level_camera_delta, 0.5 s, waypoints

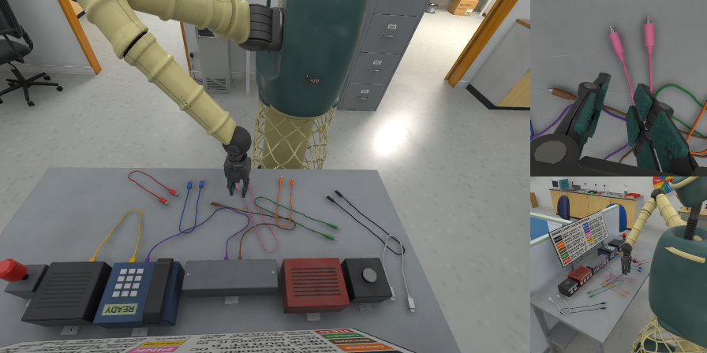R -55 703 526, 0 100 0, 99 0 -14, 32. Base. Camera 1593, 5 77 64, 100 -6 0

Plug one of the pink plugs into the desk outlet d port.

R498503526500457500502 B500500500
